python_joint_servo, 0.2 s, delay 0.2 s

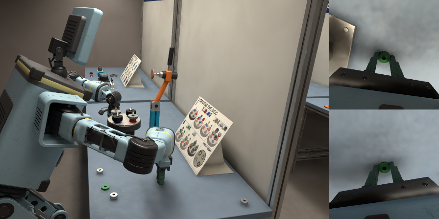R joints 104 69 -91 115 -101 79 -114, 435 -350 15, 0 0 -100, 32 95 0, 32. L joints 112 49 -100 106 -98 77 -129, 488 244 13, 0 0 -100, 13 99 0, 32. Torso joints 391. Base. Camera -208 -1250 719, 55 77 -32, 82 -56 6
right.servo_j([1.816, 1.202, -1.592, 2.009, -1.755, 1.385, -1.989])
right.gripper.move(0.032)
left.servo_j([1.960, 0.851, -1.745, 1.852, -1.710, 1.352, -2.251])
left.gripper.move(0.032)
torso.move(0.391)
base.move(0.000, 0.000, 0.000)

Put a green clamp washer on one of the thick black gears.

right.servo_j([1.867, 1.215, -1.546, 2.038, -1.699, 1.462, -1.985])
right.gripper.move(0.000)
left.servo_j([2.024, 0.867, -1.700, 1.885, -1.646, 1.431, -2.249])
left.gripper.move(0.000)
